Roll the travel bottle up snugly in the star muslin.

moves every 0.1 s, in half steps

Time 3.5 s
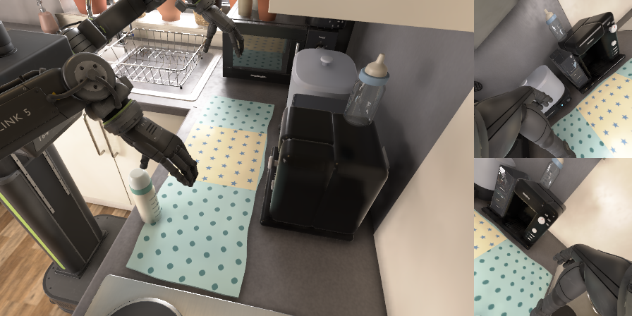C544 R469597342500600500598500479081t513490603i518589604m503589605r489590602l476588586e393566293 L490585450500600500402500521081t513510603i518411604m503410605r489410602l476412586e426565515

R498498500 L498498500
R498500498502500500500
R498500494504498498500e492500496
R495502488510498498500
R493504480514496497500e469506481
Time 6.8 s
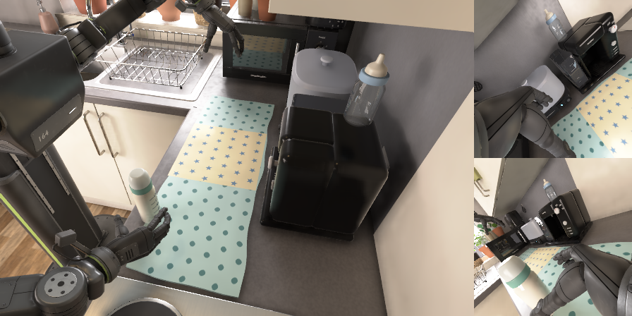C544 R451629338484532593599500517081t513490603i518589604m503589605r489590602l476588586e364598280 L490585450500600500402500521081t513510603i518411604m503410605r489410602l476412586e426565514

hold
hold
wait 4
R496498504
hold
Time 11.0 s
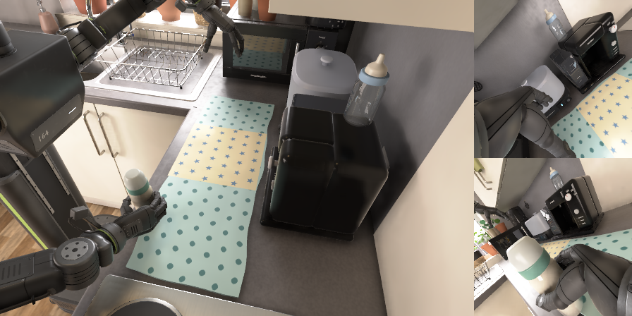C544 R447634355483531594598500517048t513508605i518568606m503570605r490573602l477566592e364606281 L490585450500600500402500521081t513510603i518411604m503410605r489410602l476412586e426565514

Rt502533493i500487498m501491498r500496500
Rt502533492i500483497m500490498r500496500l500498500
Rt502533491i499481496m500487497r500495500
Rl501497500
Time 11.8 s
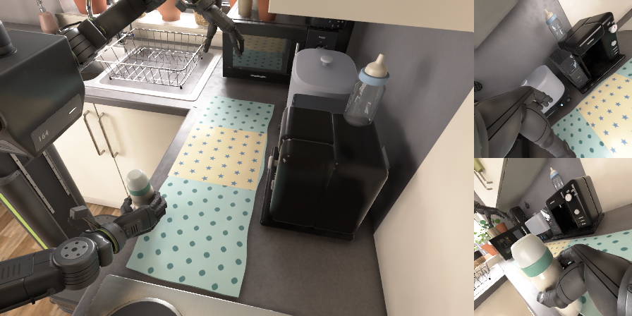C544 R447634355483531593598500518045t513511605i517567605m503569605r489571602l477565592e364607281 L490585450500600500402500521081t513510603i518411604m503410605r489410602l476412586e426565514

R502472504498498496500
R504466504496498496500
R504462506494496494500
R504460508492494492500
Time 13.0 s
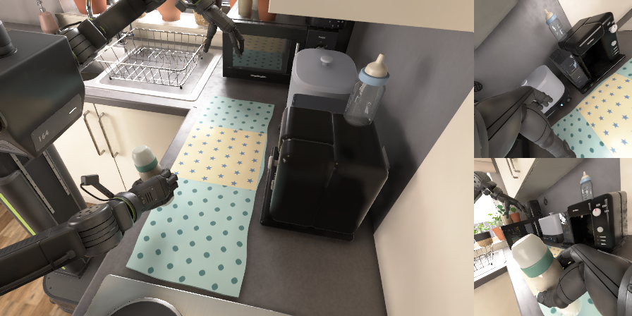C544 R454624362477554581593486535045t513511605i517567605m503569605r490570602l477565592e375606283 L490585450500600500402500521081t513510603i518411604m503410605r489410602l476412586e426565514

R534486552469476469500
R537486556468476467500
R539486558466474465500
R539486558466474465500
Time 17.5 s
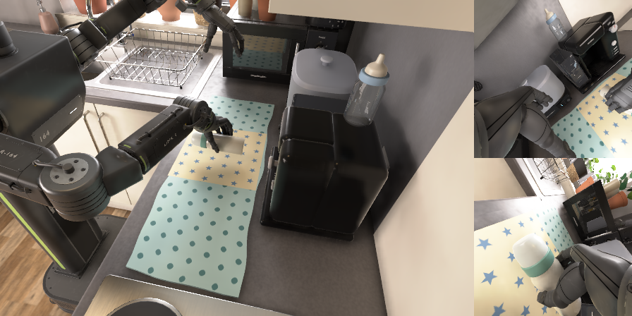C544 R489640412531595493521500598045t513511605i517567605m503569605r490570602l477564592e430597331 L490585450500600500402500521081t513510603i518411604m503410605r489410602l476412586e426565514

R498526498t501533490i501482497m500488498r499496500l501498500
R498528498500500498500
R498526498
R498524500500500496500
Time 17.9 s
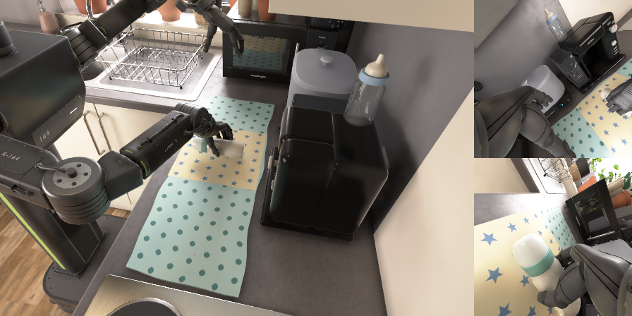C544 R489644412532594493520500598044t513511604i518567605m503569605r489570602l477564592e430600331 L490585450500600500402500521081t513510603i518411604m503410605r489410602l476412586e426565514

R498518500
R498510500
hold
R498500498
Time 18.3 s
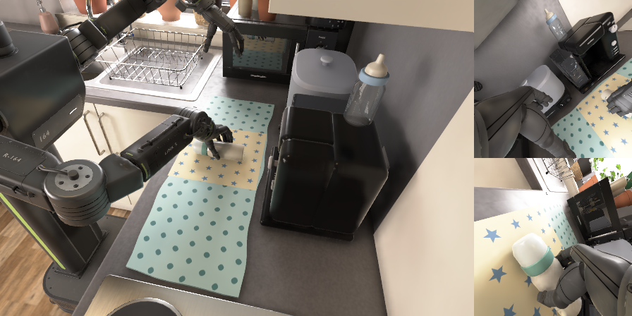C544 R489647412534594493520500598044t513511604i518567605m503569605r489570602l478564592e430601331 L490585450500600500402500521081t513510603i518411604m503410605r489410602l476412586e426565514

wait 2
R498500498t500517497i500491499m500494499r500498500l500499500
Rt500499500i500499500m500499500r500499500l499500500
Ri500501500m500501500r500501500l500501500
Rt500499500i500502500m500502500r500502500l500502500
Ri500503500m500503500r500503500l501503500
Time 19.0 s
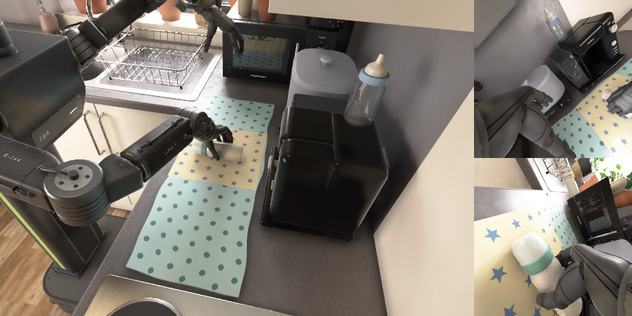C544 R489647412534594493520500598049t514508604i519569605m503570606r489571602l477565592e430601331 L490585450500600500402500521081t513510603i518411604m503410605r489410602l476412586e426565514

Rt500499500i500503500m500503500r500504500l500503500
Rt499492500i500507500m500508500r500508500l500509500
Rt499489500i499510500m500510500r500510500l500512499
Rt499492500i499507500m500507500r500507500
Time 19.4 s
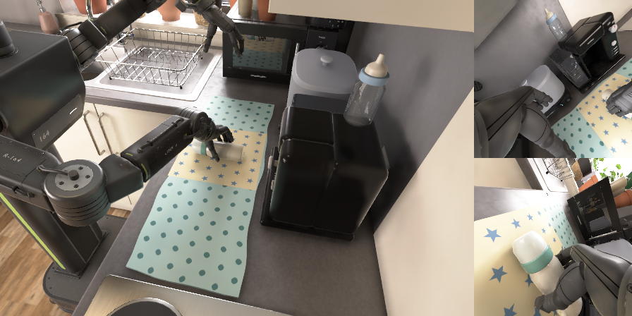C544 R490647412534594493520500598063t513502605i518576606m503579606r489580602l477576591e430601331 L490585450500600500402500521081t513510603i518411604m503410605r489410602l476412586e426565514

Rm500501500r500501500l500505498
hold
Rl499503499
Rt500501500
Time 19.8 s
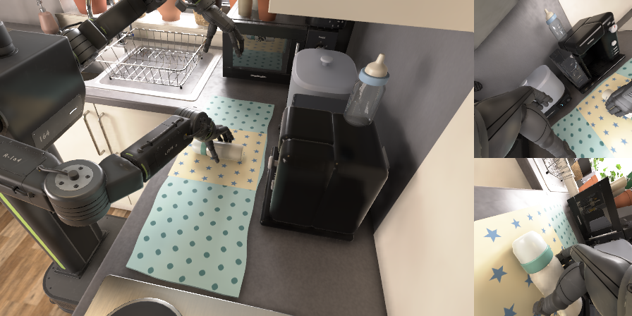C544 R490647412534594493520500598069t512498604i518579606m503580606r489581602l477580590e430601331 L490585450500600500402500521081t513510603i518411604m503410605r489410602l476412586e426565514

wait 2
R498494498 L500502498t500495501i500505501m500506500r500506500l500504502
R496490498 L502508498500502500500t500489501i500511501m500511500r500511500l500508504e500494500
R496480498500502500500 L508514498t500489501i500513501m500512500r500512500l500508504
R496474500 L514520495500504500500t500488500i500511500m500512500r500512500l500506503e502492498
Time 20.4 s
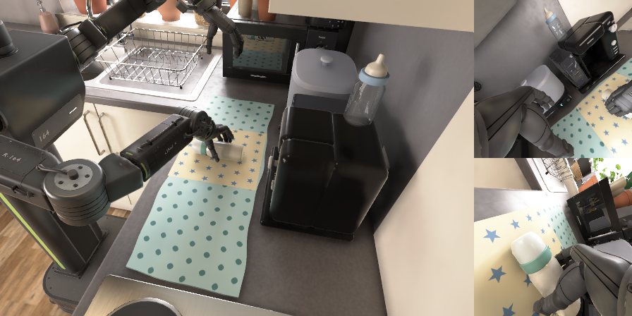C544 R489646412534594493520500598068t512499604i518579606m503580606r489581602l477581590e430601331 L491586450499600500402500521067t513501605i518422606m503421605r490420602l476419589e426565514

R496466500 L520528495500506500500t500489500i500511500m500512500r500512500l501508502e504492494
R496460500500504502500 L528534491500508498500t500489500i500510500m500512500r500512500l501511502
R492456502502506502500 L534540488500508498500t500495500i500502500m500501500r500505500e511496487
R490452504502510502500 L537546486500508498500t501480497i500509499m500505499r500504500l500506500
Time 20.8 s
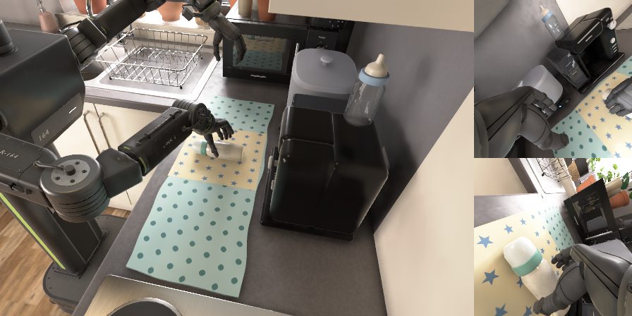C544 R489641412533594493522500598068t512499604i518579606m503580606r489581602l477581590e430598331 L495591449500600500403500525043t513489605i518433606m503433605r490434602l477431592e427564514

R487452513504516504500 L538548488500508500500t500498500i500503500m500503500l500502500
R485456521506524504500 L538552488500510500500t500494499i500505499l500502500
R483460529508530506500 L536554490500510500500t499506501i500499500
R483466533508534506500 L532554493500510498500
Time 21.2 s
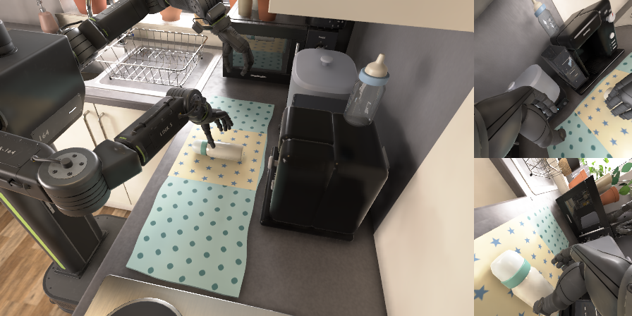C544 R487634415530595492532498595068t512499604i518579606m503580606r489581602l477581590e431594332 L501599448499600500404499529032t513481604i518438605m503436605r490436602l477434592e430566511

R487476527506528506500 L522540495
L512524497
hold
hold
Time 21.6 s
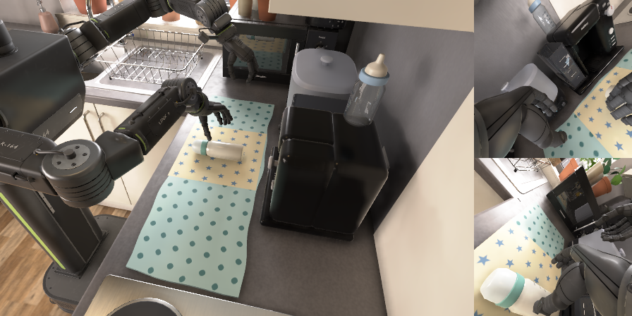C544 R486631418527596491543496590068t512499604i518579606m503580606r489581602l477581590e431592334 L504604447500600500405500532036t512485605i518437605m503436605r490436602l477434592e431568511

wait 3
L496498498
R494498504502506500500t500506500i500496500m500495500r500494500l500495502 L502506496500502500500
R491496516506518502500t500511500i500490500m500490500r500489500l500490502e505492516 L512520493500504500500
R485496531508530506500t500512500i500489500m500489500r500488500l500489502 L520534491500506500500
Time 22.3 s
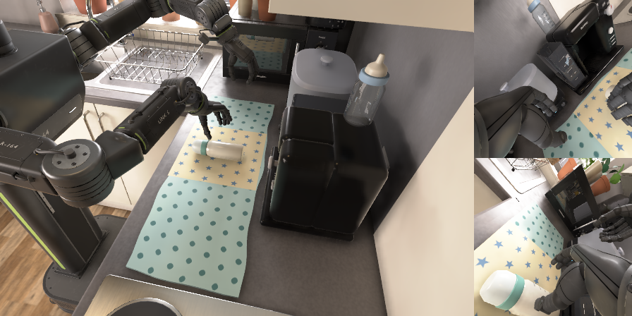C544 R486631419526596491546496589058t512505605i518575606m503575606r489575602l477575592e432592335 L505606447500600500406500533036t512485605i518437605m503436605r490436602l477434592e432568511

R482496541510538508500t500510500i500490500m500489500r500489500l500495500 L526544489500508500500
R478498547510542508500t500504500i500499500m500498500r500495500l500497500 L526550489500510500500
R474500549510546508500t501514498i500494499m501496499r500497500l500496500 L525552487500510498500
R470502551512546507500t500502500i500497500 L523554487500510498500
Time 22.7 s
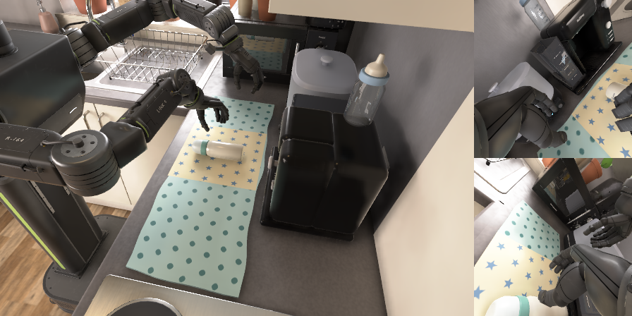C544 R483631426520598491564494577038t513516604i518566605m503566606r489565602l477568592e433591341 L509613446499600500407499537036t512485605i518437605m503436605r490436602l477434592e435571508

R468504553512548507500t501508499i500493499m500495499l500498500 L523556487500508498500
R468506553512548507500t500496501i500499500m500499500e507500564 L524556489500508498500
R470510553512548507500i500501500e507488566 L522556489500508498500
R470512549510544508500 L520556489500510498500
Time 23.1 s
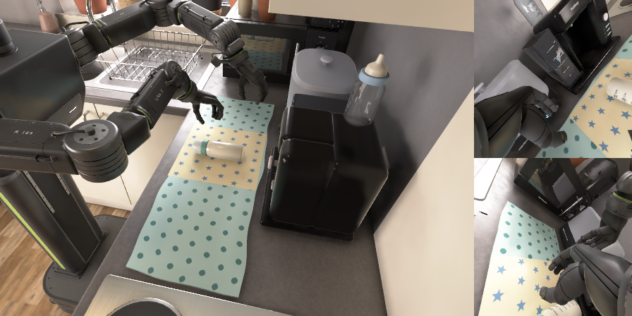C544 R479632434514599493581493558033t513517605i518562605m504563605r489565602l477566592e434592350 L513621444500600500409500541036t512485605i518437605m503436605r490436602l477434592e438574506

R472514545510542508500e501490562 L520556489500510498500
R474514539510540508500t500499500 L517556487500510498500
R478516535508536506500e498488554 L515556485498508498500
R479520531508534506500e496488548 L513556485498508496500
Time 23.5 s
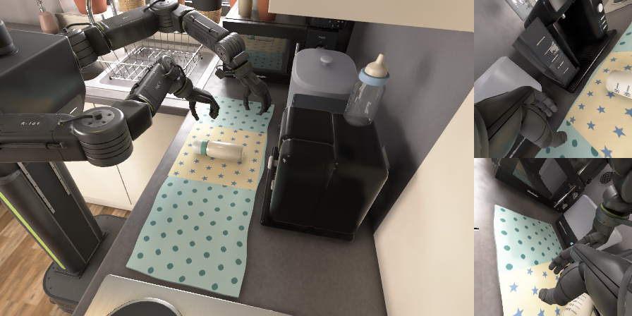C544 R475635441508600496592494539035t513516605i518563605m504563605r489565602l477566592e434590359 L517630442501600500411501546036t512485605i518437605m503436605r490436602l477434592e440578504

R479528527508530506500 L513556485498508496500e517522483
R479536525506528506500 L511558487500508496500
R481538521506524504500 L509552488500508498500
R485538517504522504500 L507546488500508498500
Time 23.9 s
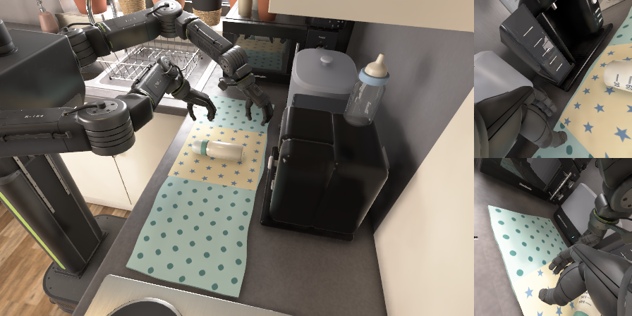C544 R472640445505600498597495524036t513515605i518563605m504563605r489565602l477566592e434590365 L519639440502600499413502550036t512485605i518437605m503436605r490436602l477434592e443581502

R487536513504518502500 L505538488
R488530509504514502500 L504530490498504498500
R490522506 L502524492
R492514504502506500500 L498516494500502498500
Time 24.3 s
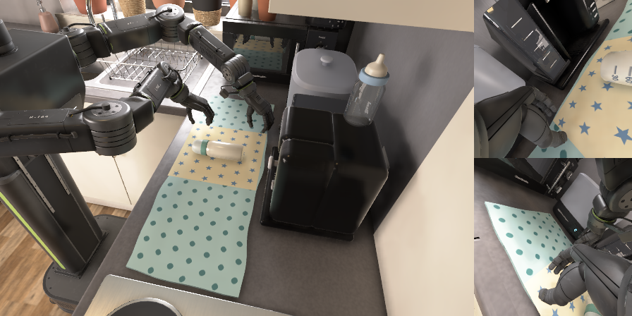C544 R471645447504600500599496516036t513515605i518563605m504563605r489565602l477566592e433593368 L520645439502600498415503552036t512485605i518437605m503436605r490436602l477434592e444584500

hold
hold
R498500498
hold
hold
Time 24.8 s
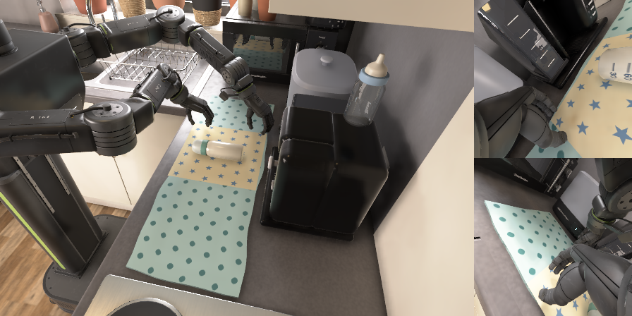C544 R471646448504600500599496514036t513515605i518563605m504563605r489565602l477566592e433594369 L520646439503600499415503553036t512485605i518437605m503436605r490436602l477434592e444584500

L498498498
hold
R498500498500500502500 L496500496
R498500496 L496502496500500502500
R500504494500500504500 L494504494502500504500
R500506492500500504500 L494506494
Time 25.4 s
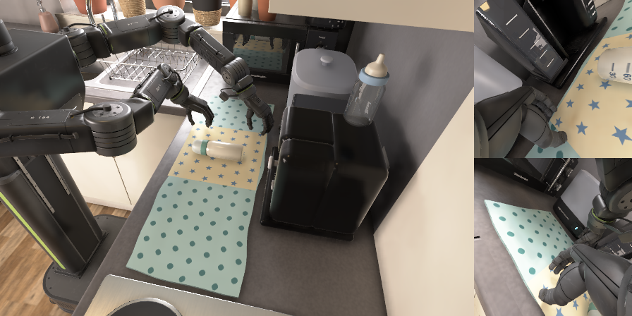C544 R471646447503600500599497514036t513515605i518563605m504563605r489565602l477566592e433594369 L520647438502600499415502553036t512485605i518437605m503436605r490436602l477434592e444585499

R500510492500500504500 L496508492502500504500
R500510494500500504500 L498510494
R500512496 L498508496502500502500
R498510498 L496508498
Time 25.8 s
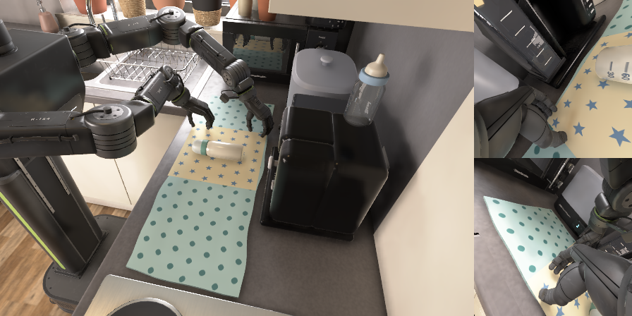C544 R471648447501600500599499514036t513515605i518563605m504563605r489565602l477566592e433596368 L520648438500600500415500553036t512485605i518437605m503436605r490436602l477434592e445585498

R498510498 L496508498
hold
R498504498 L496504496
hold
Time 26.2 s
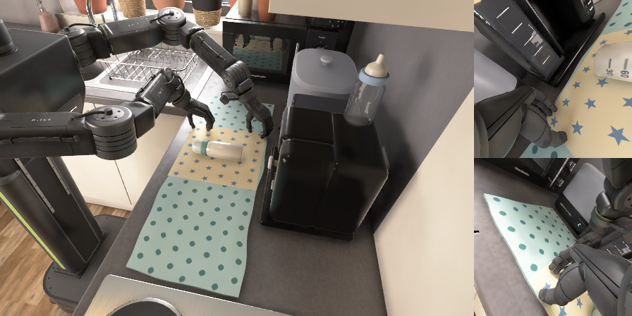C544 R471650447500600500599500514036t513515605i518563605m504563605r489565602l477566592e433596368 L520649438500600500415500553036t512485605i518437605m503436605r490436602l477434592e445585498

hold
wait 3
L496498498
L494496498
hold
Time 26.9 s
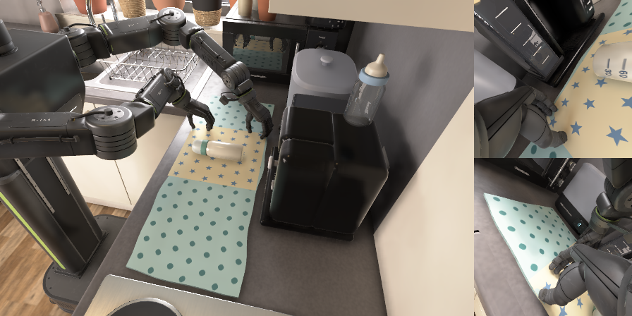C544 R471650447500600500599500514036t513515605i518563605m504563605r489565602l477566592e433596368 L519649437500600500415500553036t512485605i518437605m503436605r490436602l477434592e445586498

L496496498
Rt500499499
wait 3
R498500498 L496500498
R500502498t500500501 L496504500
